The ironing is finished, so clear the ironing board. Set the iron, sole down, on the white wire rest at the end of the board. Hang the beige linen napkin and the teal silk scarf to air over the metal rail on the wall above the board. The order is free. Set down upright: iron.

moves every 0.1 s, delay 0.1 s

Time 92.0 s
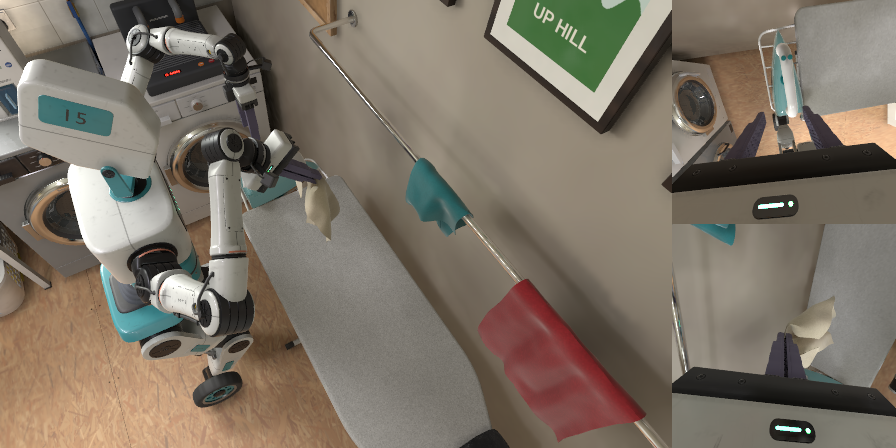C556 R489699416561572533437569466002e451689329 L436740493505599491547490412069e366690529

hold
hold
hold
hold
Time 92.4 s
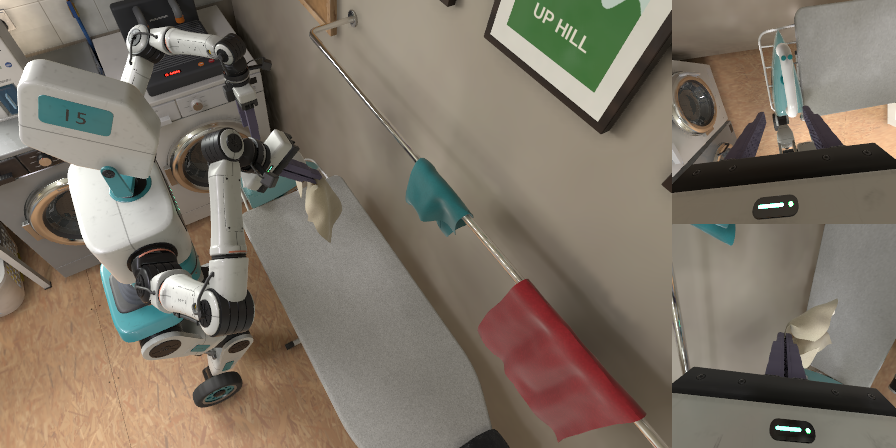C556 R489699416561572533437569466002e451689329 L436740493505599491547490412069e366690529

hold
hold
hold
hold
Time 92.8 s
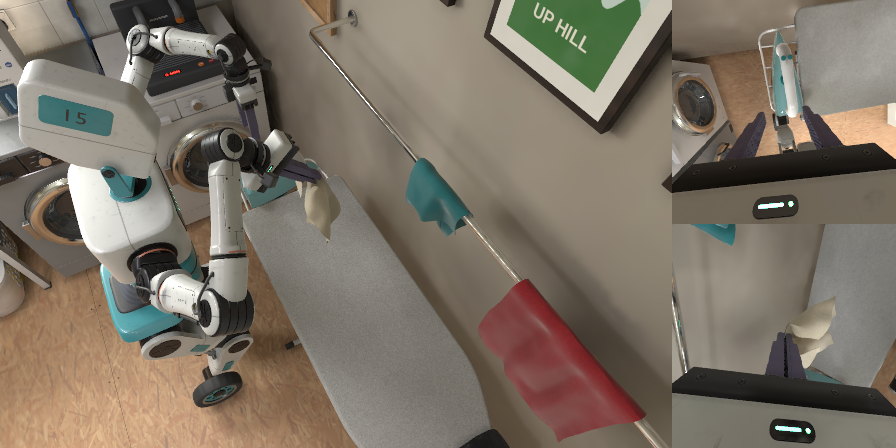C556 R489699416561572533437569466002e451689329 L436740493505599491547490412069e366690529

hold
hold
hold
hold
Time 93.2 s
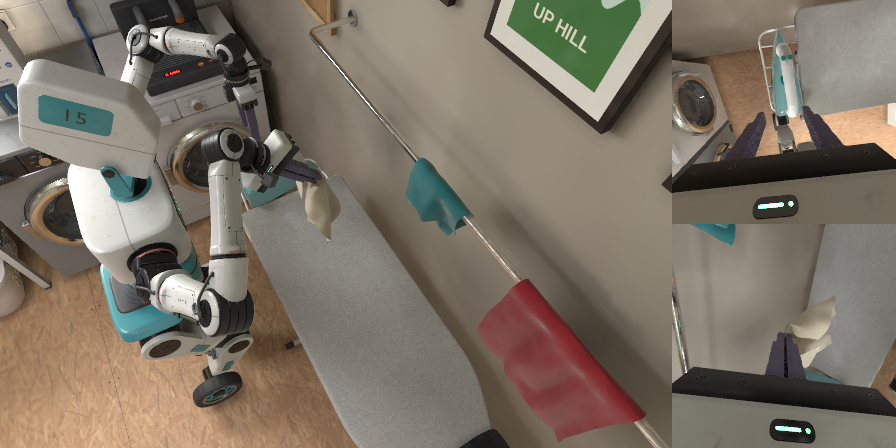C556 R489699416561572533437569466002e451689329 L436740493505599491547490412069e366690529

hold
hold
hold
R501490503501500497500
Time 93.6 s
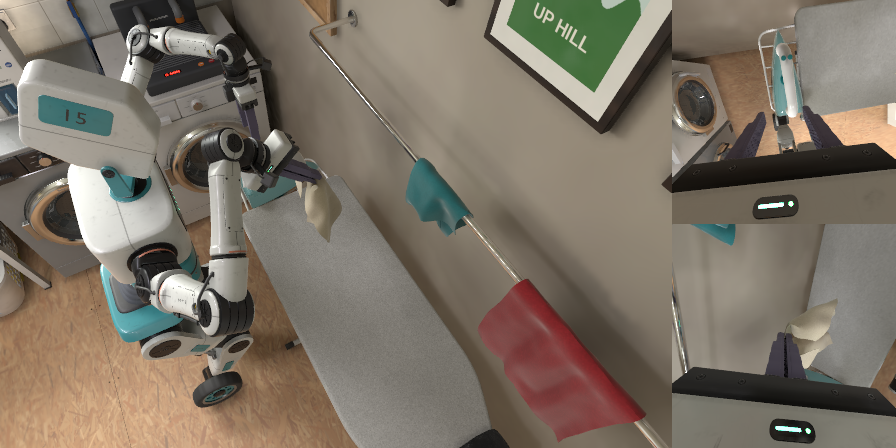C556 R489699416561572533437569466002e451689329 L436740493505599491547490412069e366690529

R501478506503500494500
R501465510505500491500
R501454513507500488500
R502447514508500486500e490484509
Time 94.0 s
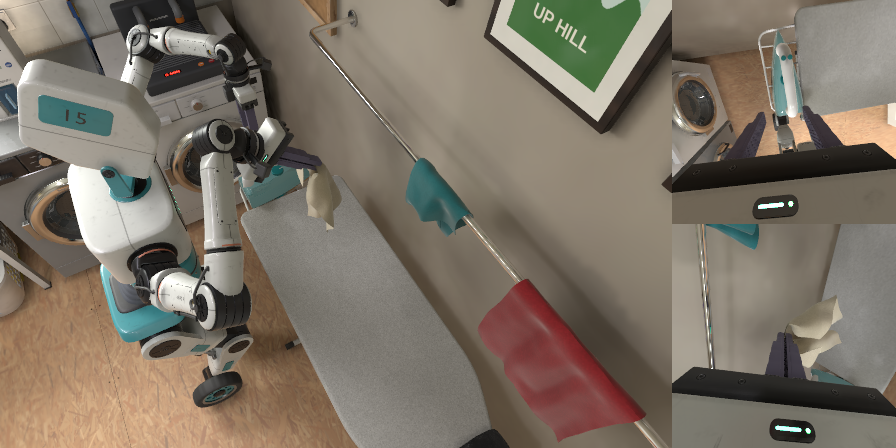C556 R490687419568563537444577470002e449687331 L436740493505599491547490412069e366690529

R502444514508500485500e489484509
R501443514508500485500e490485511
R501443515508500484500e491486512
R501443515508500484500e496489515
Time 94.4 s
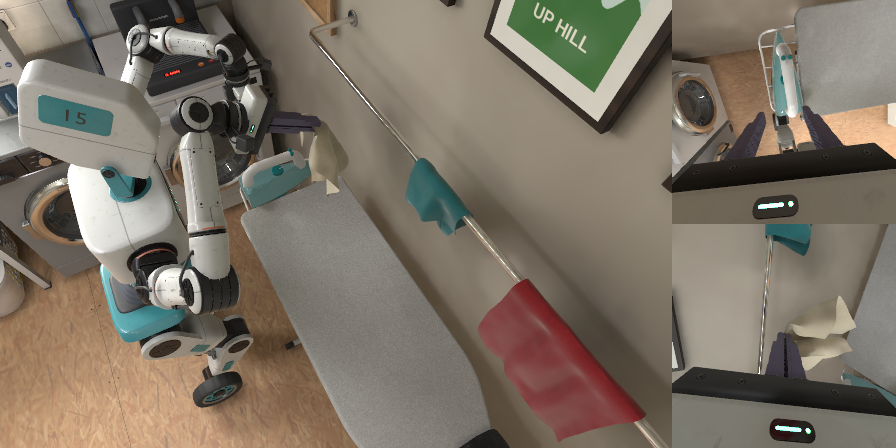C556 R490663425580543543462590480002e445680336 L436740493505599491547490412069e366690529

R501443514508500485500e500492517
R502444514508500485500
R501444514508500485500
R500443514509500484500
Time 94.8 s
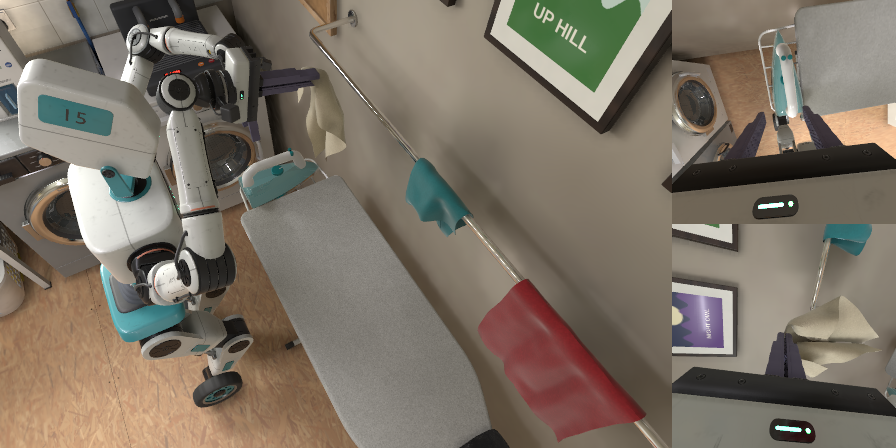C556 R491637432587519546484598491002e443675344 L436740493505599491547490412069e366690529

R501443514509500484500
R504444515508500485500
R509446518508500485500
R520454521507500486500
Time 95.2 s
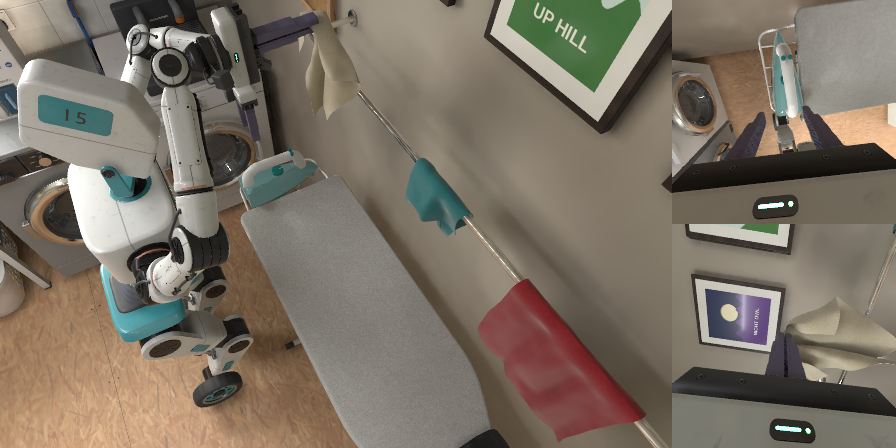C556 R492612438588494547506600503002e440670353 L436740493505599491547490412069e366690529

R532463524506500488500
R541475525505499490500
R544485525504499492500
R544495524
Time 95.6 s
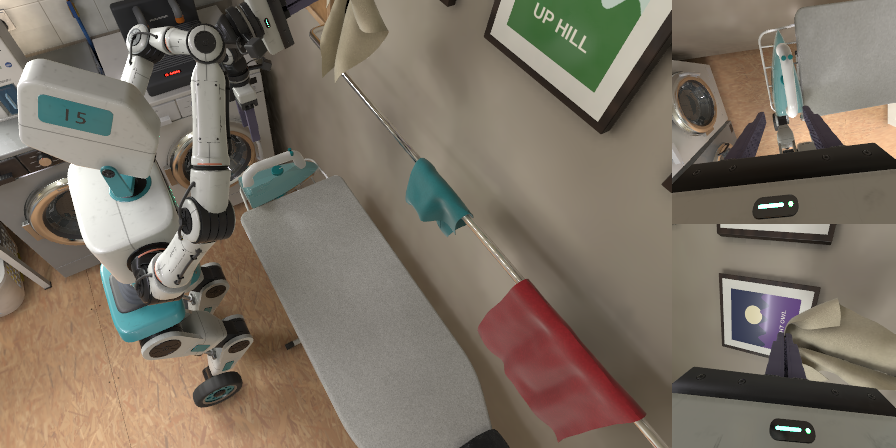C556 R506598449585476546521597511002e441669366 L436740493505599491547490412069e366690529

R540505522
R526522514499500503500
R512536505496501508500
R503542498495500510500
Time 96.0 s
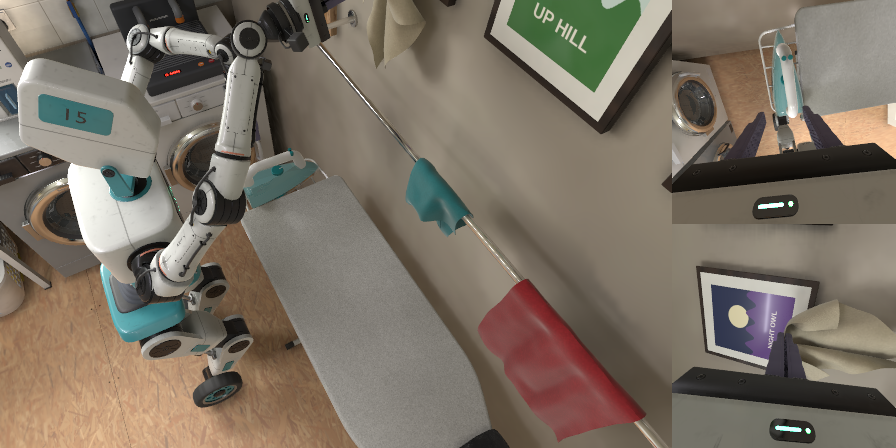C556 R520603457586477546520597511002e444673378 L436740493505599491547490412069e366690529

R498544498494500511500
R493542496494500512500e503501482
R488538495494500511500
R484533491494500510500
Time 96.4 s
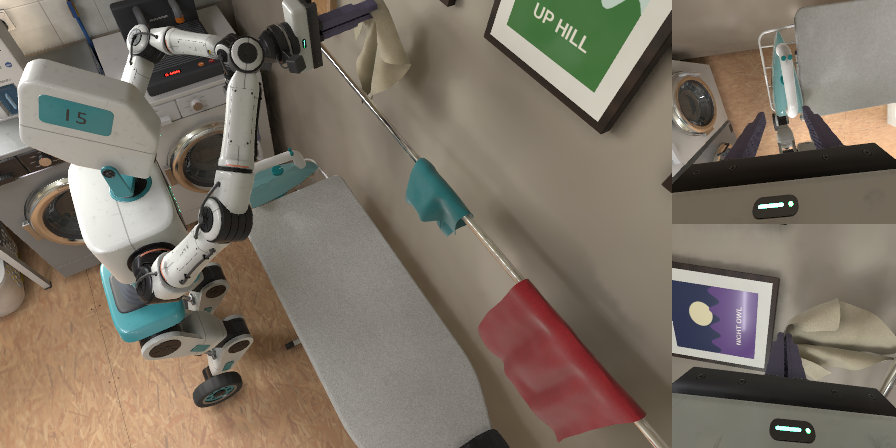C556 R518621455588495547505600503002e448675369 L436740493505599491547490413069e366690529

R483531490495500510500
R487531493496500509500
R492532497496500507500
R497533499497500506500
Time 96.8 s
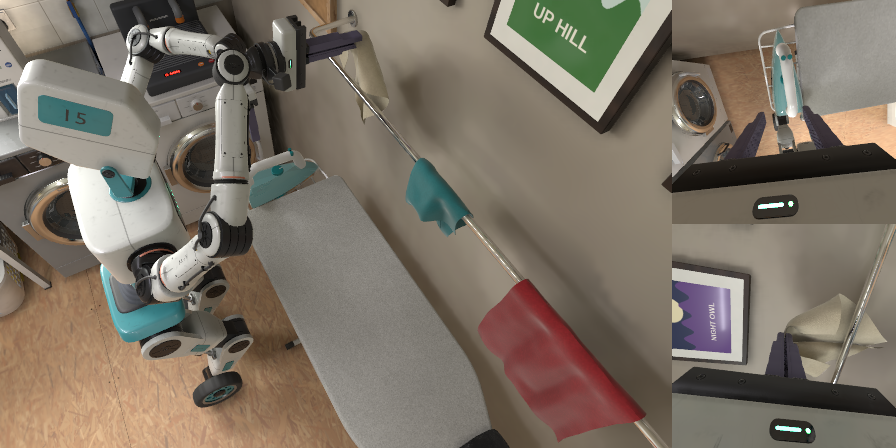C556 R512636452588509547492600496002e449675362 L436740493505599491547490412069e366690529

R500533499498500505500
R500532500497500504500
R500532500497500505500
R497531498497500506500
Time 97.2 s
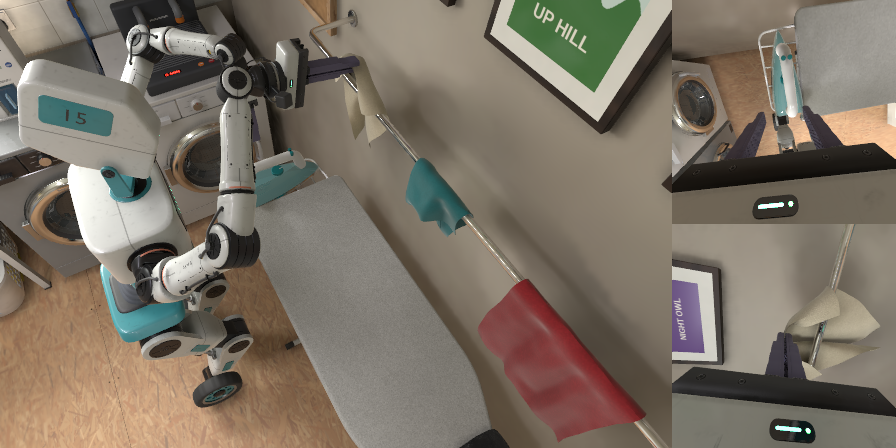C556 R511650452587517547485599492002e452679358 L436740493505599491547490412069e366690529

R494528497496500507500
R488523494495500509500
R484520492494500511500
R487520493495500509500
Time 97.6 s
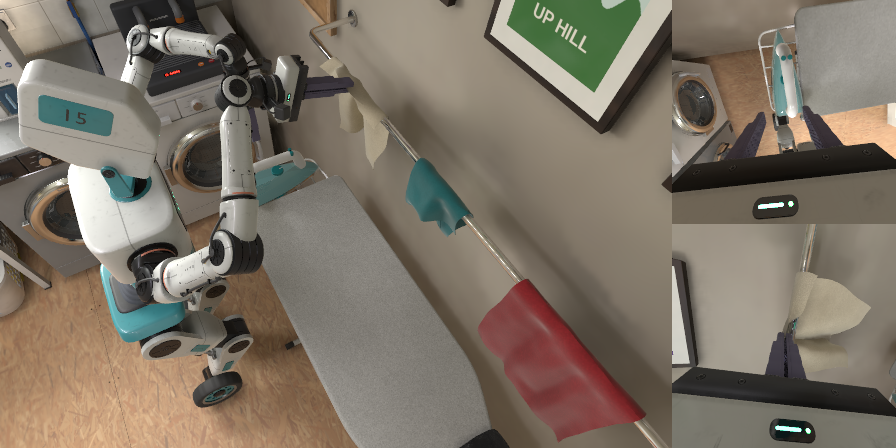C556 R507662450584530545474595486002e453681355 L436740493505599491547490412069e366690529

R492523496497500506500e500500495
R497525498498500504500
R499525499498500503500
R500525500499500503500
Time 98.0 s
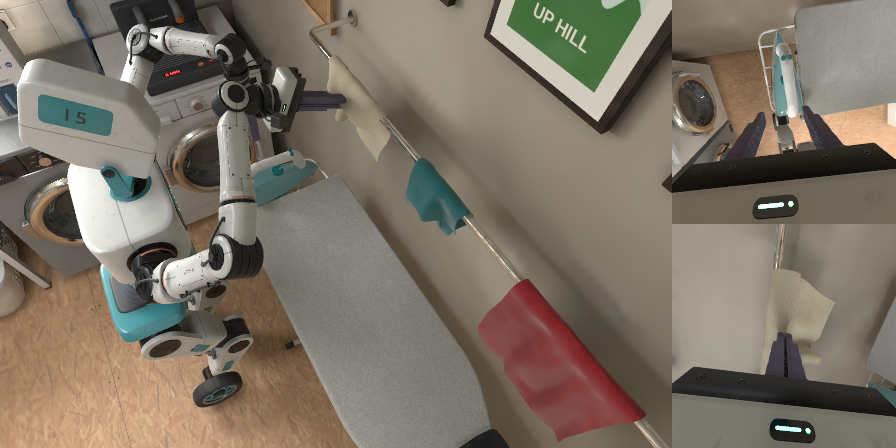C556 R504672448581539544466592481002e453681353 L436740493505599491547490412069e366690529

R500524500499500503500
R500522499499500503500
R499519500499500502500
R499512500499500501500
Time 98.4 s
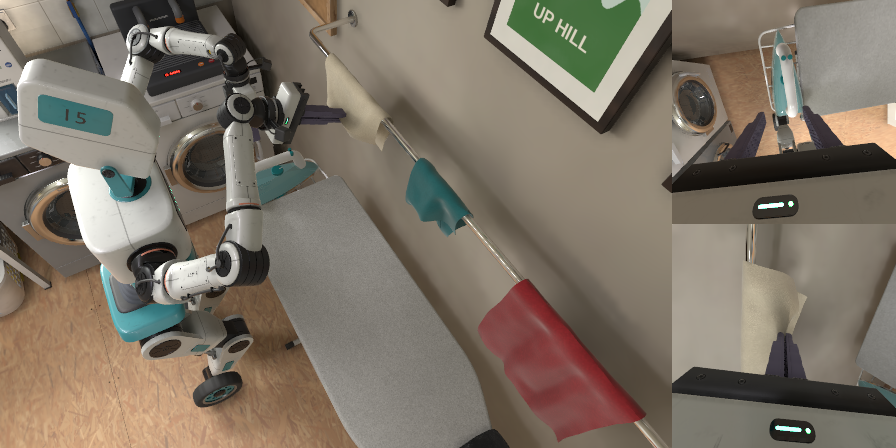C556 R504682448580543543462590480002e456684351 L436740493505599491547490412069e366690529

R500504500499500501500
hold
hold
hold
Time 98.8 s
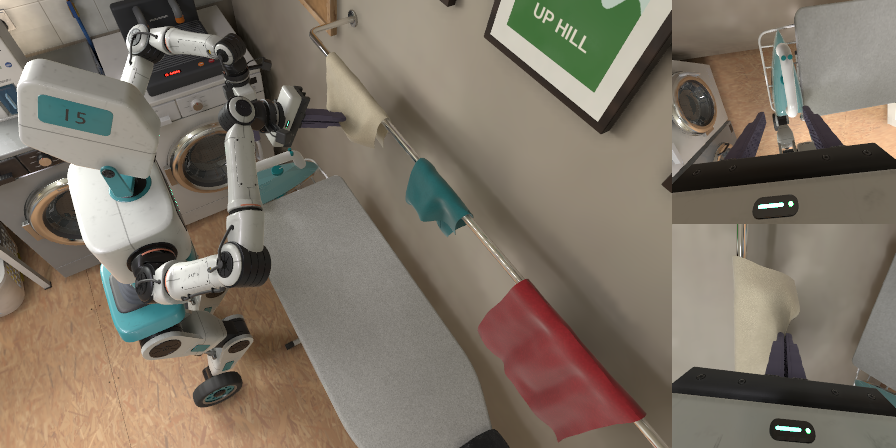C556 R504684448579544543461590479002e457685351 L436740493505599491547490412069e366690529

hold
hold
hold
R500500500500500500533
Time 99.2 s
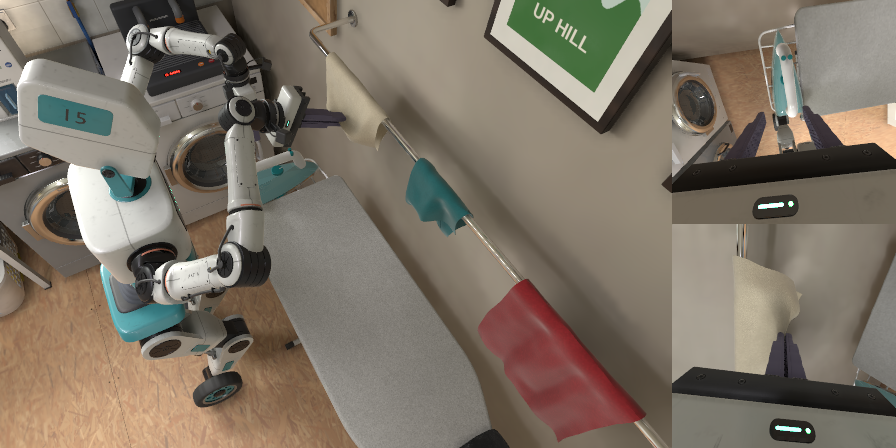C556 R504684448579544543461590479002e457685351 L436740493505599491547490412069e366690529

hold
hold
hold
hold
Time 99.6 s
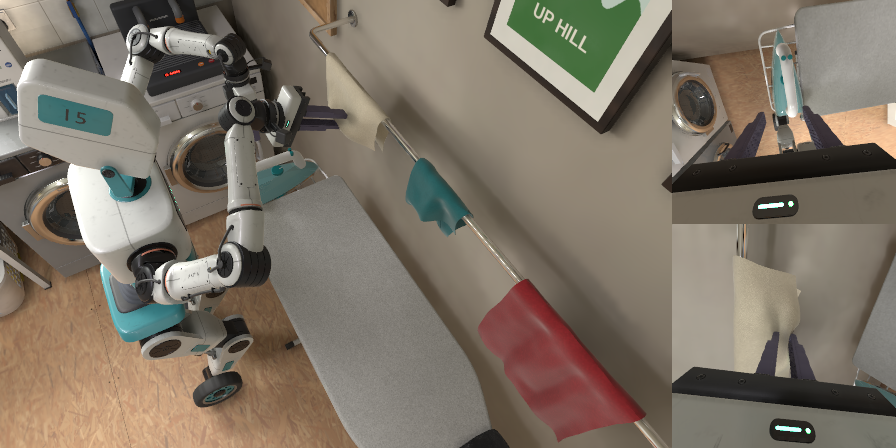C556 R504684448579544543461590479029e457685351 L436740493505599491547490412069e366690529

hold
R496501498500500501504
R490504495499500502500
R481507490498500504508
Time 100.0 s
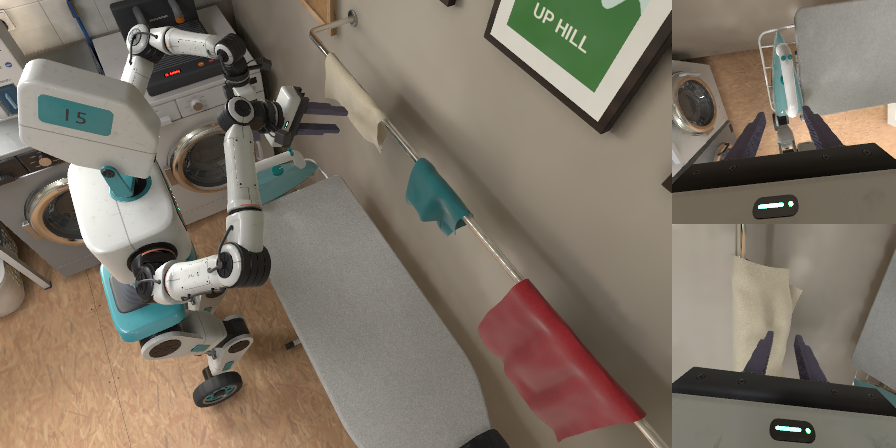C556 R503685447579545542460589479039e456685350 L436740493505599491547490412069e366690529

R472511484496500507500
R466513481495500508509
R464514481495500509500e491494490
R469513484496500508504
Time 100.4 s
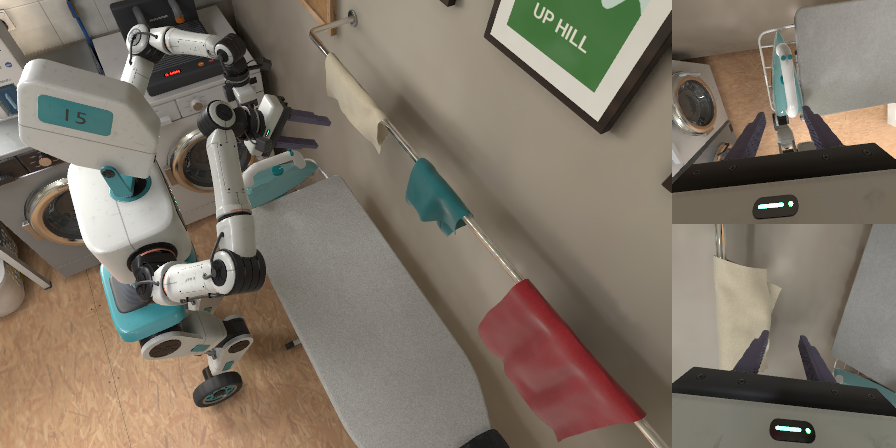C556 R490690440574555540452584474056e455684347 L436740493505599491547490412069e366690529

R477509488497500506500
R487506493498500504500
hold
R499500500
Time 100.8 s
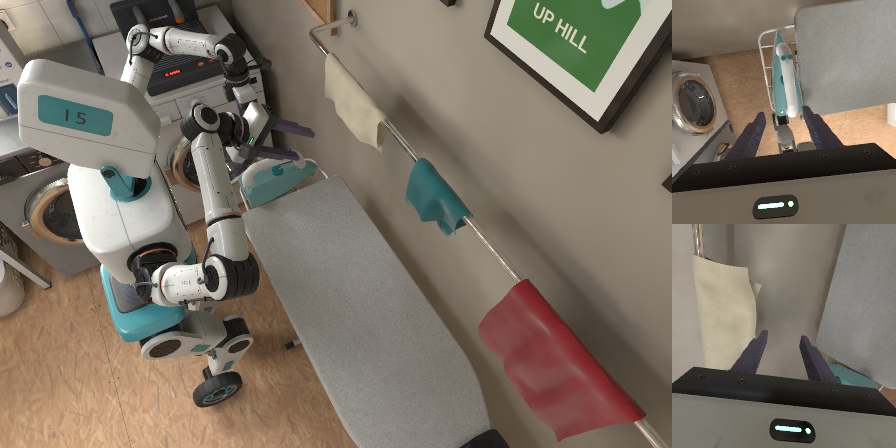C556 R481693435569561538446579471060e452683344 L436740493505599491547490412069e366690529

hold
R500500500
hold
hold
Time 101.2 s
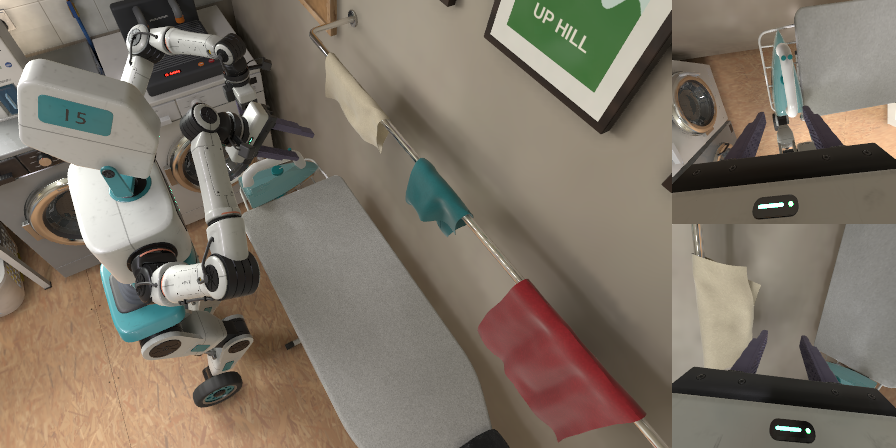C556 R481693435569562538446579471060e452683344 L436740493505599491547490412069e366690529

hold
hold
hold
hold
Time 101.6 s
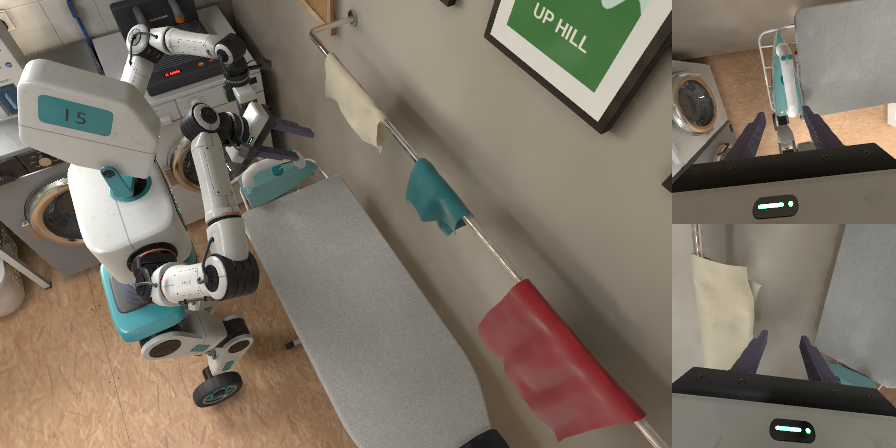C556 R481693435569562538446579471060e452683344 L436740493505599491547490412069e366690529

hold
hold
hold
hold
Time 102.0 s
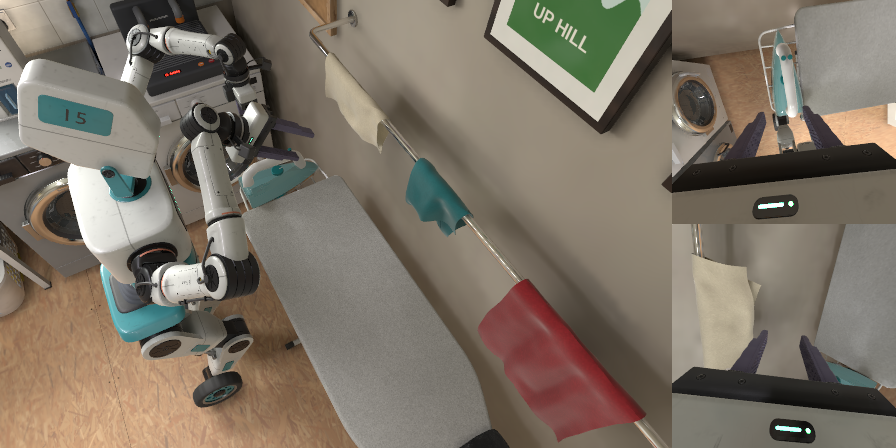C556 R481693435569562538446579471060e452683344 L436740493505599491547490412069e366690529

hold
hold
hold
hold
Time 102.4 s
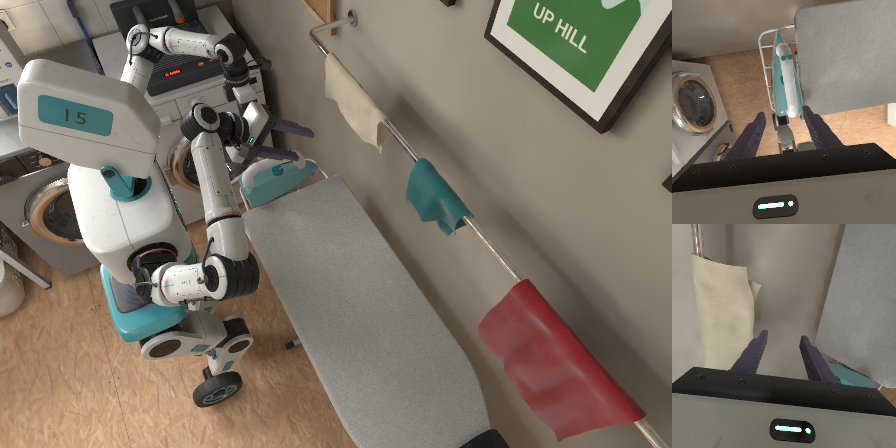C556 R481693435569562538446579471060e452683344 L436740493505599491547490412069e366690529

done
